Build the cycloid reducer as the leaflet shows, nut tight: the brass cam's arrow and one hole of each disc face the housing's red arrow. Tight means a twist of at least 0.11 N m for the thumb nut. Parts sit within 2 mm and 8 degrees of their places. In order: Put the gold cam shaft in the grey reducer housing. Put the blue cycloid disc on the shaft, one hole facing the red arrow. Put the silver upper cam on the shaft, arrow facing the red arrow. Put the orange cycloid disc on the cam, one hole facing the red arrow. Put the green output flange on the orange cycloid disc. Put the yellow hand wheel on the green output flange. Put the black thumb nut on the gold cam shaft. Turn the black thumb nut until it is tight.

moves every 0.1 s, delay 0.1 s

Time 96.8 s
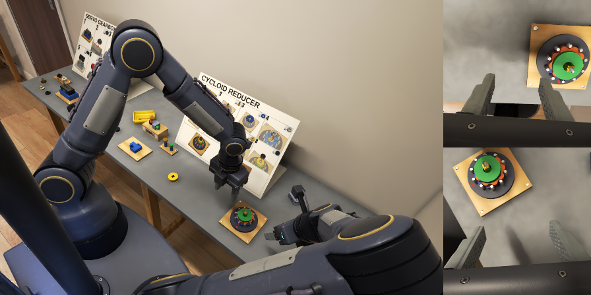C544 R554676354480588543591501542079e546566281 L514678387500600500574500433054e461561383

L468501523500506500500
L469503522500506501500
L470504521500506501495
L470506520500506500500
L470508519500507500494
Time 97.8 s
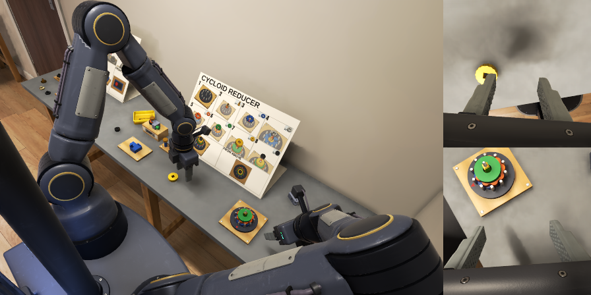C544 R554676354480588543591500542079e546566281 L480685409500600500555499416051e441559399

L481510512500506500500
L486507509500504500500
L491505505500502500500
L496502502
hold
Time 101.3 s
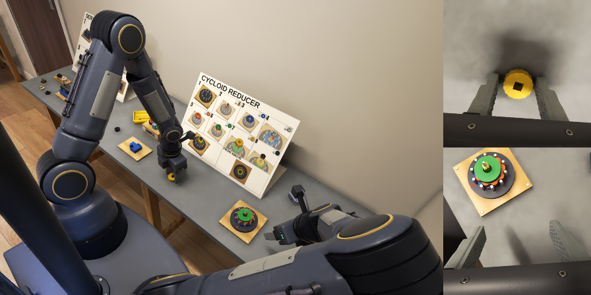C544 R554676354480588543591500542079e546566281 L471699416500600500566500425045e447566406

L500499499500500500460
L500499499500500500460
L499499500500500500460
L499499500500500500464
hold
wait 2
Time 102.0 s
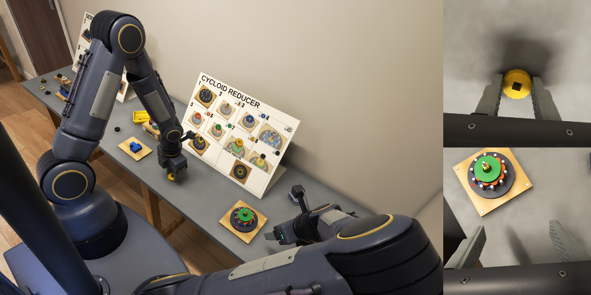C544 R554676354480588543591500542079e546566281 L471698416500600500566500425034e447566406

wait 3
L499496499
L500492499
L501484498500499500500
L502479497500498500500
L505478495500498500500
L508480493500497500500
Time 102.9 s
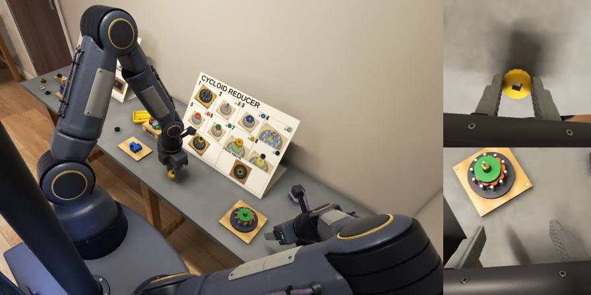C544 R554676354480588543591500542079e546566281 L472693416500600500567500426034e443562403

L513483489500496500500
L518486486500496500500
L523488483500496500500
L525489480500496500500
L528490477500496500500
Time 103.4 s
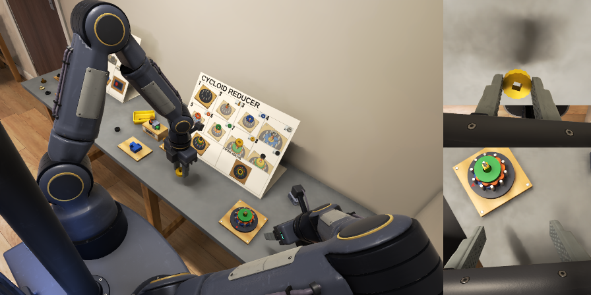C544 R554676354480588543591500542079e546566281 L480684410500600500572500431034e443558396

L531491477500495499500
L533492475500495499500
L534493474500495500500
L534495475500495500500
L534496475500495499500
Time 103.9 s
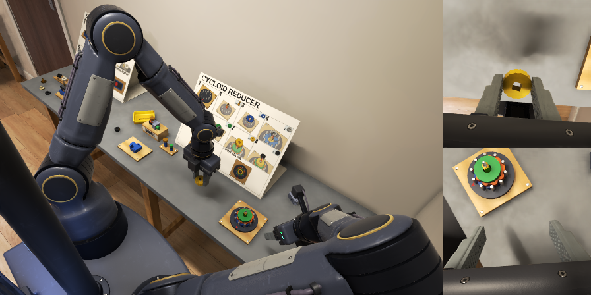C544 R554676354480588543591500542079e546566281 L496679398500600500578500437034e452557387

L533497476500495499500
L532498477499495500500
L530499478499496500500
L529501479500496499500
L528502480500495499500
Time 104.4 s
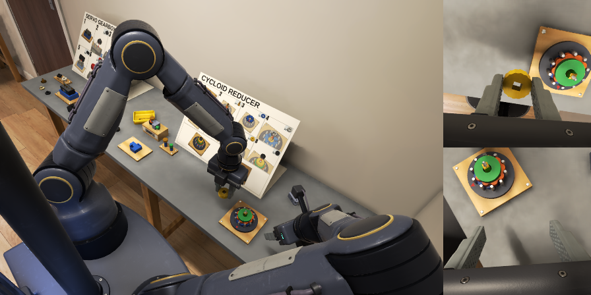C544 R554676354480588543591500542079e546566281 L517678385499600500584500445034e464561380

L527503480500495500500
L523503483500496500500e517512492
L518502486500497499500
L512502492500498499500
L506501495
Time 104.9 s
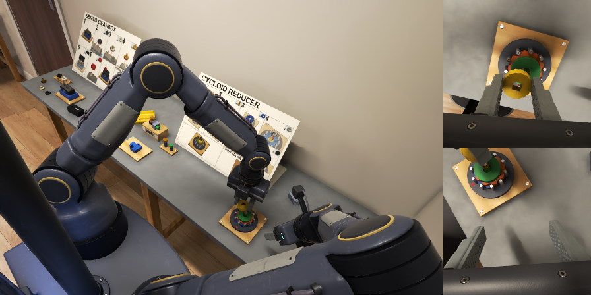C544 R554676354480588543591500542079e546566281 L531680376500600500588500452034e474567374

L502500497
hold
hold
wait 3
L498499501
hold
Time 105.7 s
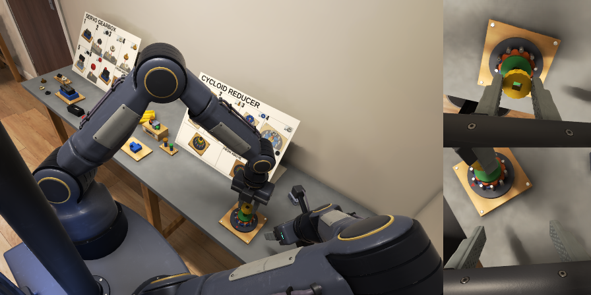C544 R554676354480588543591500542079e546566281 L533680374500600500588500453034e475568373

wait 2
L499500500
hold
L499501501500499500500
L499502501
L498503501
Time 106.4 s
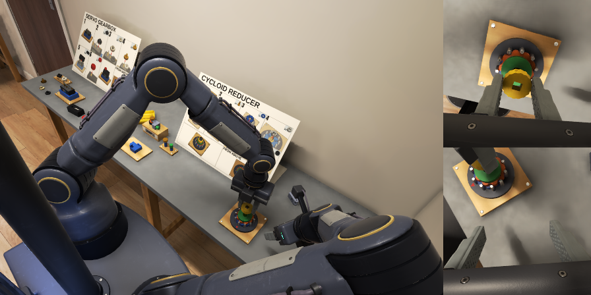C544 R554676354480588543591500542079e546566281 L533680374500600500588500453034e475568373

L498503500
L499503500
L499504500
L499504500
L499504500
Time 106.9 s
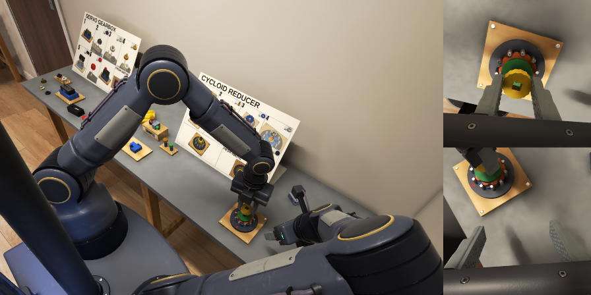C544 R554676354480588543591500542079e546566281 L533683375500600500588500453034e476569373

L499504500
L498503501
L498502501
L499501500
hold
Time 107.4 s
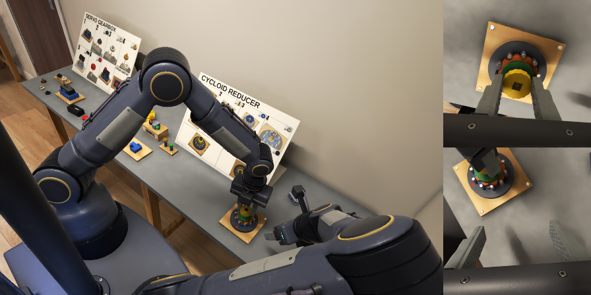C544 R554676354480588543591500542079e546566281 L533685375500600500588500453034e477570373

L499500500
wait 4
L498499499
hold
L499500499
hold
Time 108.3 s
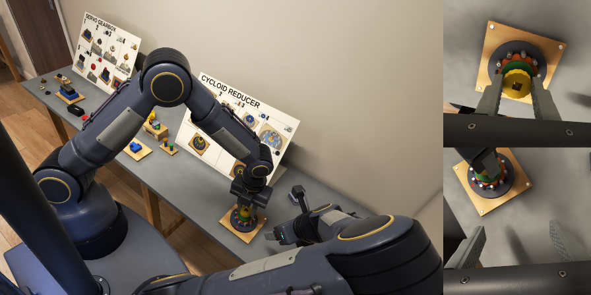C544 R554676354480588543591500542079e546566281 L533685375500600500588500453034e478570373

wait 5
L498500500
hold
hold
L499500500
L499501500
L499502500
L499503500
L499499500
hold
hold
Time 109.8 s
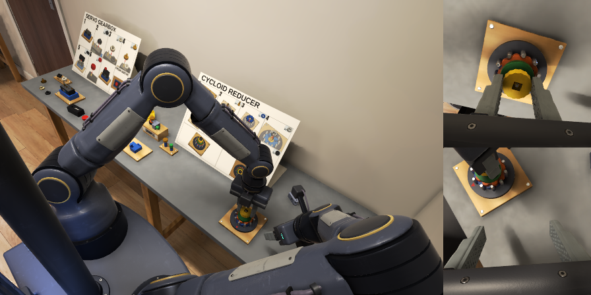C544 R554676354480588543591500542079e546566281 L533686374500600500588500453034e478571373

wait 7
L499500500
hold
L499501500
hold
L499501500
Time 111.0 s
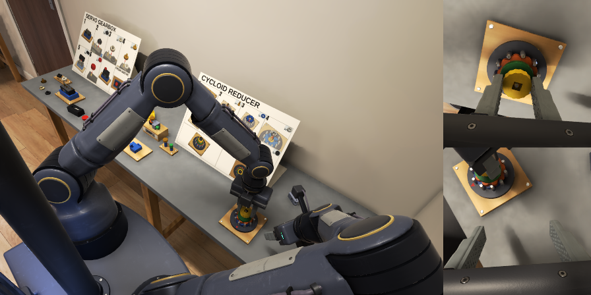C544 R554676354480588543591500542079e546566281 L533686374500600500588500453034e478571373

hold
L498501500
hold
hold
L499501500
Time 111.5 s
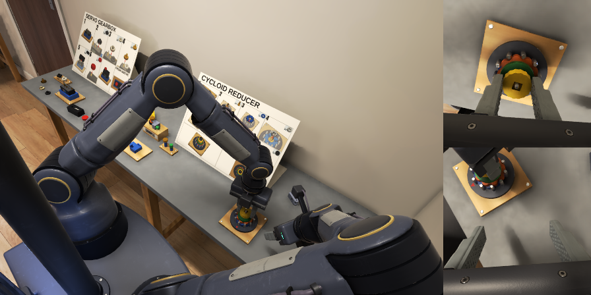C544 R554676354480588543591500542079e546566281 L533687374500600500588500453034e478571373

hold
hold
L499500500
hold
L498501501
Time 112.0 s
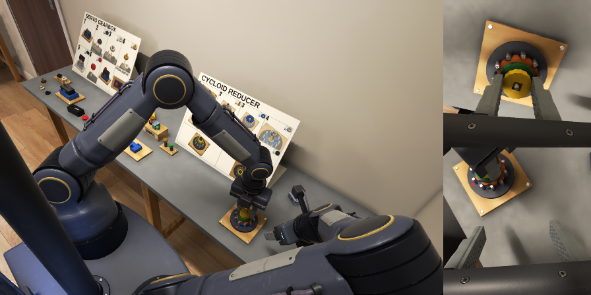C544 R554676354480588543591500542079e546566281 L533687374500600500588500453034e479571373

hold
L499501500
hold
L499500500
L499500500
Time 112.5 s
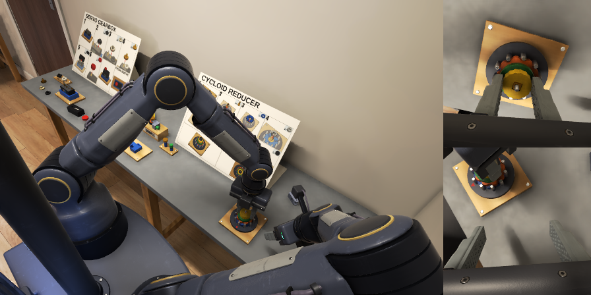C544 R554676354480588543591500542079e546566281 L533688374500600500588500453034e479572373

L498501500
hold
L499501500
L499502500
hold
L499499500
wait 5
L499500500500500500514
L498500500500500500510
hold
hold
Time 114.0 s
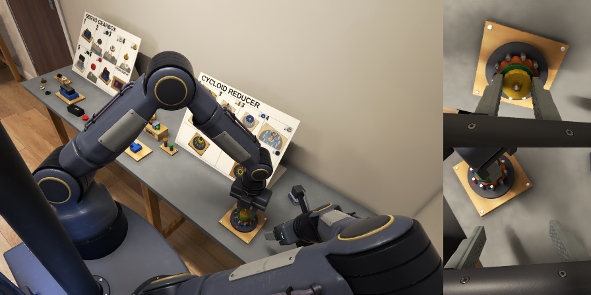C544 R554676354480588543591500542079e546566281 L533688374500600500588500453034e479572373

L499499500
hold
L499499500
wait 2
L499495500
L499490500
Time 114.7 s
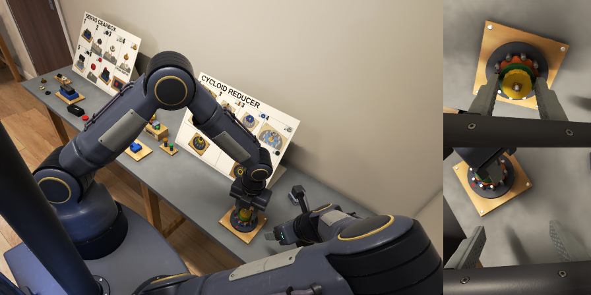C544 R554676354480588543591500542079e546566281 L533688374500600500588500453044e479572373

L499484500
L498480500
L493480504
L487485508
L477488516
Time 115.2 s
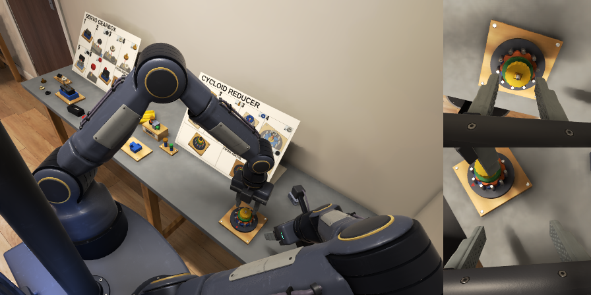C544 R554676354480588543591500542079e546566281 L532680375500600500588500453044e475567373

L469490522500501500500
L462491527
L459493529500501500500
L458495530
L459497530500501500500
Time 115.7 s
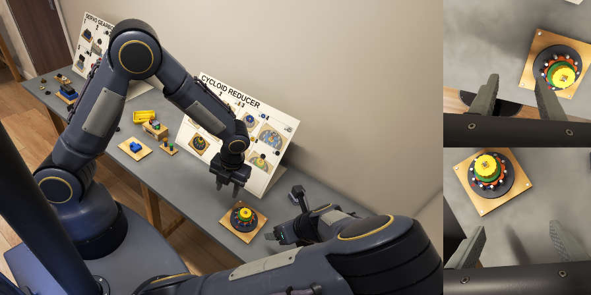C544 R554676354480588543591501542079e546566281 L515675387500600500588500452044e461559380

L462499528
L465500526500501500503
L467499526
L467499526
L466499527500500500496
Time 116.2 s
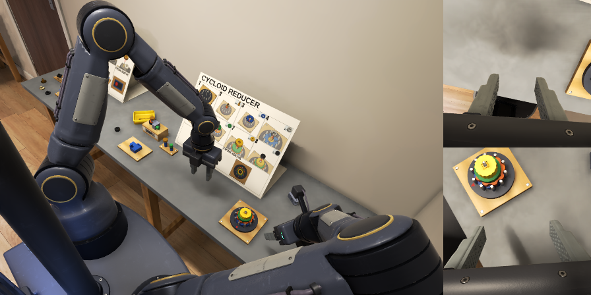C544 R554676354480588543591501542079e546566281 L495674401501600500587499451046e446555388

L466500527500501501500
L466500526
L467499526
L467499527501501500500
L467500526
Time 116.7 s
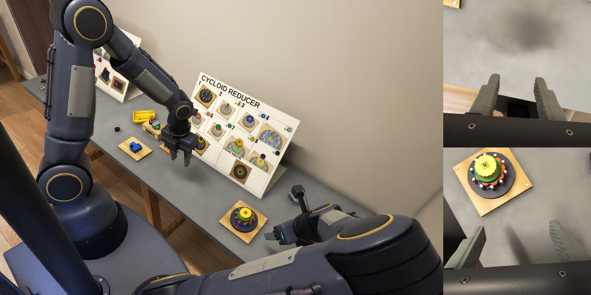C544 R554676354480588543591500542079e546566281 L477674415500600500587500450042e434554393

L467500526500501500500
L468500526500501500497
L467500528500501500507
L468500527
L468500527
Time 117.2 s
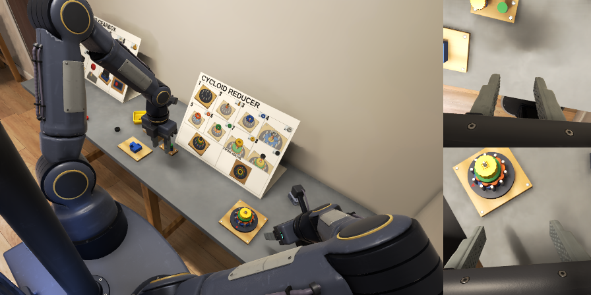C544 R554676354480588543591500542079e546566281 L460675428500600500586500448041e423554396

L469500526
L468500527501501500500
L469500527
L470500527500501500503
L471500526500501500497
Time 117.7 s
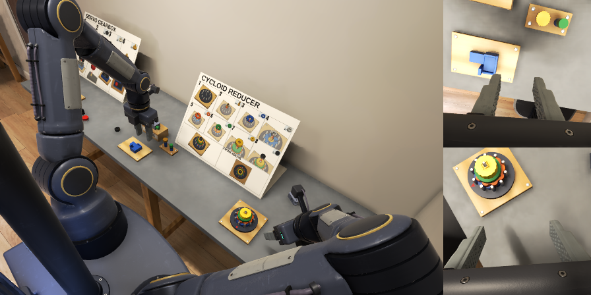C544 R554676354480588543591500542079e546566281 L441675444501600500585499447039e417556400

L471500526
L472501525500501501493
L473505525
L472509525501501500500
L472513525501501500500
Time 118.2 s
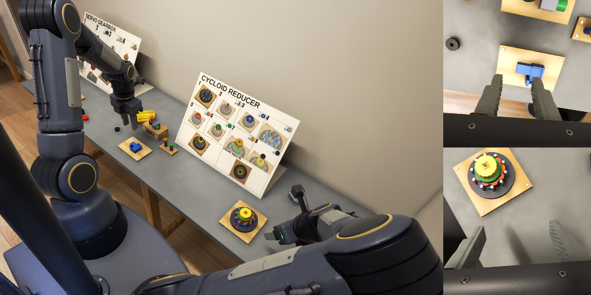C544 R554676354480588543591500542079e546566281 L426676458500600499584500445035e414560406

L472517525500502500500
L475520524
L476521523501501500503
L479519520
L483515516
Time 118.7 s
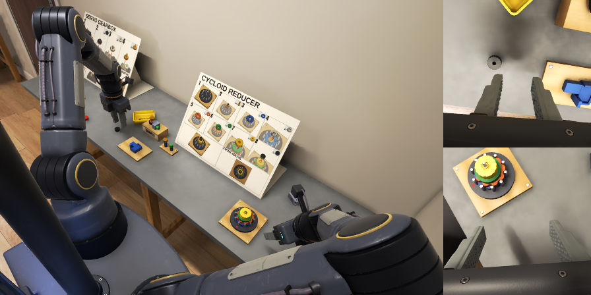C544 R554676354480588543591500542079e546566281 L411686471500600499582499443035e410570418

L489509510501501500496
L493505505
L497502502
L499500500500500500506
hold
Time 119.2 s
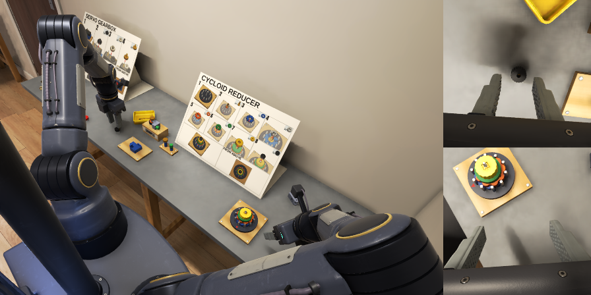C544 R554676354480588543591500542079e546566281 L405691477500600500582500442035e408576422

hold
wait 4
L501499498
hold
hold
hold
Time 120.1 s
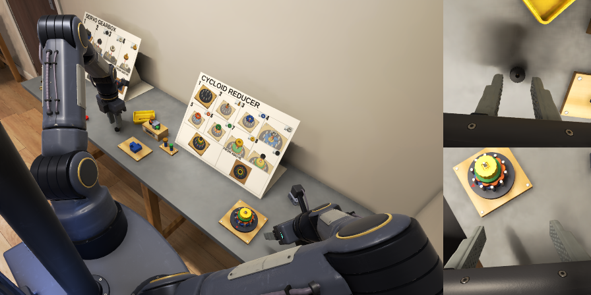C544 R554676354480588543591500542079e546566281 L406691477500600500582500442034e408576422

L500500499
L500502499500500500503
L500505499
L499508499
L499509499
L500509499500500500497
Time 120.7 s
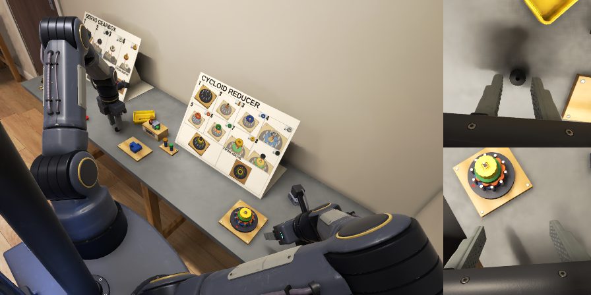C544 R554676354480588543591500542079e546566281 L406694476500600500582500442037e409577423

L500508500
L500508499
L500506499
L500503499
hold
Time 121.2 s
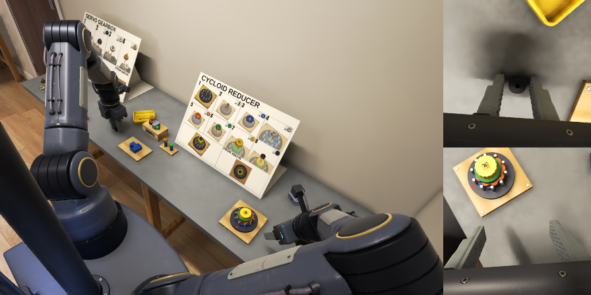C544 R554676354480588543591500542079e546566281 L406698477500600500582500442031e409580426

hold
hold
hold
L500499499500500500469
hold
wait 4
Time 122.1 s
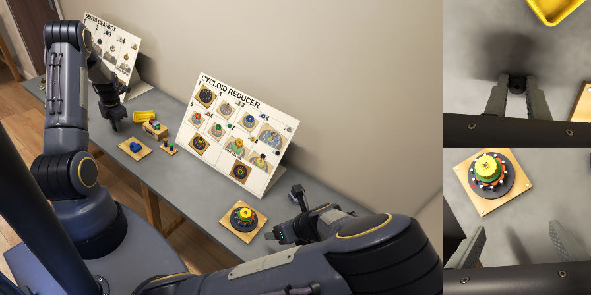C544 R554676354480588543591500542079e546566281 L406699477500600500582500442021e409580426

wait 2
L500495499
L500490499
L501481498
L504475496500501500500
L508472492500502500500
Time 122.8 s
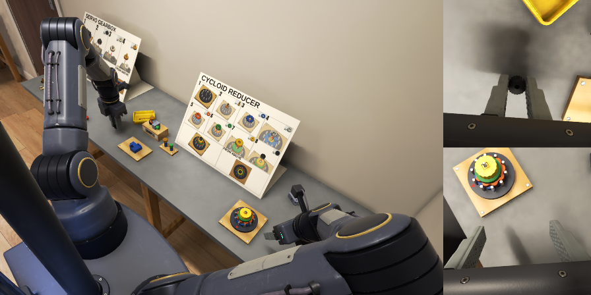C544 R554676354480588543591500542079e546566281 L406693476500600500582500442021e409578424

L511473487500503500500
L517475482500505500500
L523478477500506500500
L529480471500507500500
L532483467500507500500
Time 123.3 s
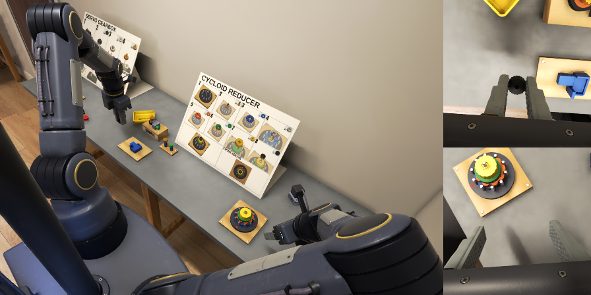C544 R554676354480588543591500542079e546566281 L416680468500600500577500436021e411567414

L535486466500508500500
L535490466499508500500
L534494468499507500500
L533496470500507500500
L532497470500507499500
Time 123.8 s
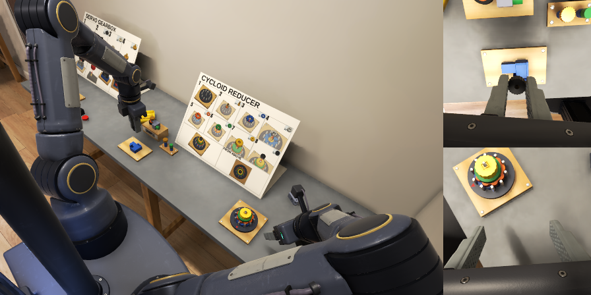C544 R554676354480588543591500542079e546566281 L433675452500600500568500426021e414558403

L531498471499506499500
L531498472499506500500
L533498471500507500500
L534498470500507500500
L533498470500506500500
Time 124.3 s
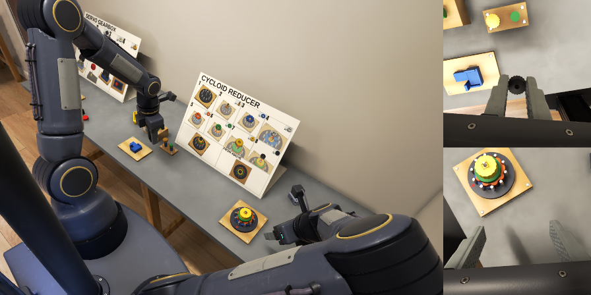C544 R554676354480588543591500542079e546566281 L454674436500600500557500418021e418555399

L533499471500506500500
L534499471500506499500
L533499471500507499500
L533498471500507500500
L533499471499506500500
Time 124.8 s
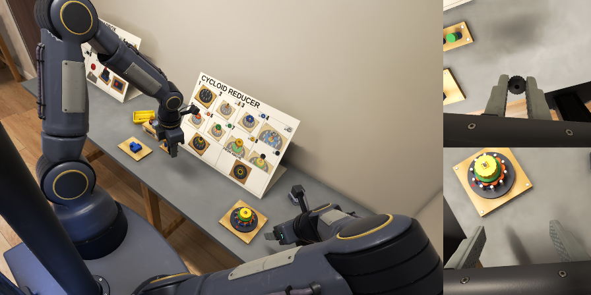C544 R554676354480588543591500542079e546566281 L472673420500600500546500411021e426555397

L534499470499506500500
L532499471500506499500
L533499471500506499500
L534500471500506500500
L533500472500507500500
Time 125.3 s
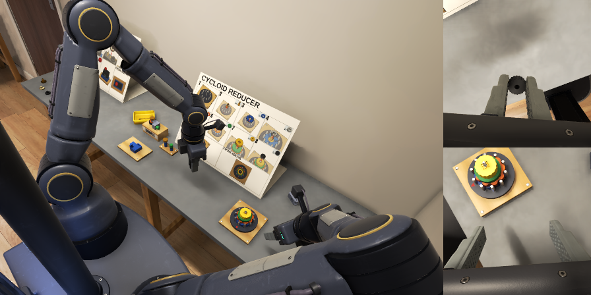C544 R554676354480588543591500542079e546566281 L491673405500600500536500407021e438556394

L533500472500507499500
L532499472500506499500
L532499473500506500500
L532500473500507500500
L532502474499507499500
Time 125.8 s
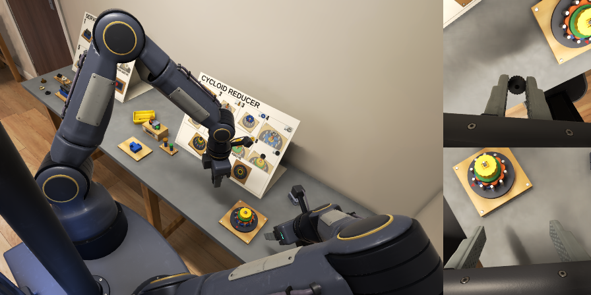C544 R554676354480588543591500542079e546566281 L510673391500600500524500403021e453559390

L533504473499506499500
L531509475500506500500
L528513477500506500500
L524515480500506499500
L519512484500504499500
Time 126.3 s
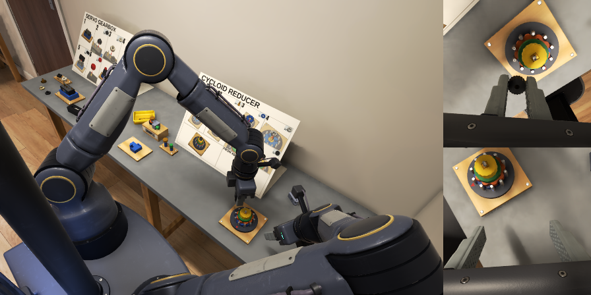C544 R554676354480588543591500542079e546566281 L527678378499600500513500401021e468566385

L513508489500503499500
L507504493
L502501498
hold
L499500500
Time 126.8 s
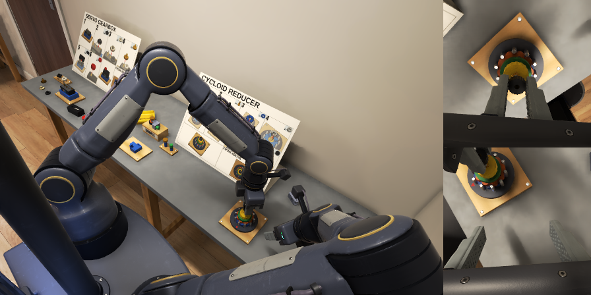C544 R554676354480588543591500542079e546566281 L533681374500600500509500400021e474571383

hold
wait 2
L498499501
L497499502
hold
hold
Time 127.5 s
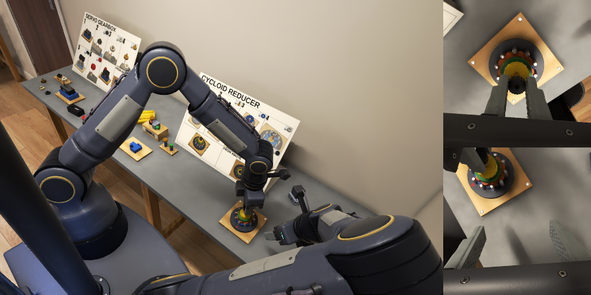C544 R554676354480588543591500542079e546566281 L533681374500600500509500400021e474571383

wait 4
L499500500
L499501500
hold
L499501500
hold
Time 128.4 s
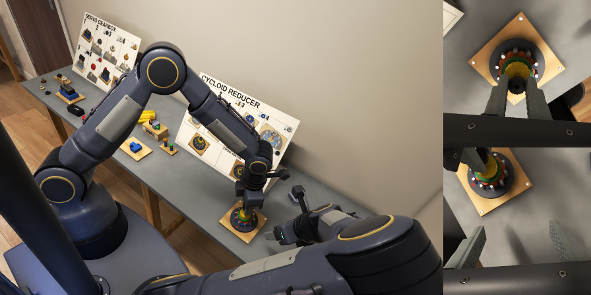C544 R554676354480588543591500542079e546566281 L533682374500600500509500400021e474571383

L499501500
L499501500
hold
L499501500
hold
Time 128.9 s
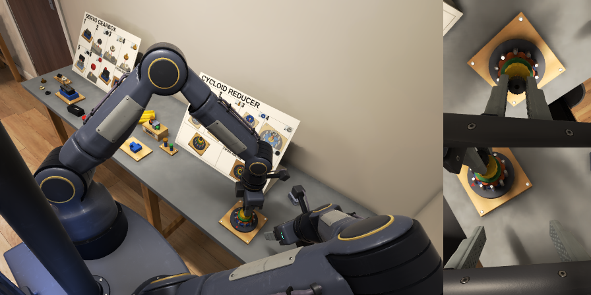C544 R554676354480588543591500542079e546566281 L533683374500600500509500400021e475571383

L498501500
L498501500
L498502500
L499502500
hold
